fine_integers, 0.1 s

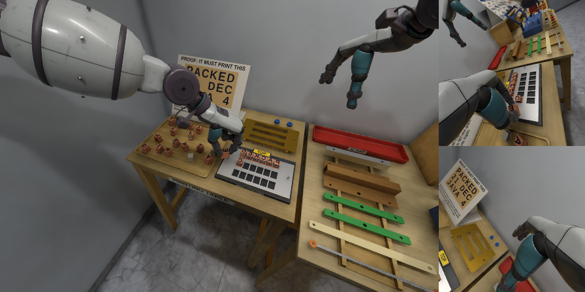R 684 -369 257, 0 0 -100, 100 0 0, 119, tips 21 -14 152, 30 130 154, 6 130 155. L 616 -43 90, 0 1 -100, -13 99 1, 5, tips 22 -40 153, 24 -75 155, 9 -56 79. Base. Head -3 46. Camera 242 -4 494, 70 -3 -72, -5 -100 0
68430,-36905,25706,22217,22209,3,11900,2127,-1353,15192,2995,12959,15360,573,13022,15450,61645,-4329,8977,2074,-31318,-173,503,2209,-3986,15269,2378,-7466,15477,912,-5592,7855,0,0,0,-496,7999

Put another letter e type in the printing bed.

68458,-36894,25726,22211,22210,6,11900,2126,-1344,15195,2996,12954,15362,572,13017,15452,61409,-5335,9077,4399,-31146,-17,0,2416,-5268,14885,2574,-6188,15085,911,-5606,7862,-2,11,1,-498,7999
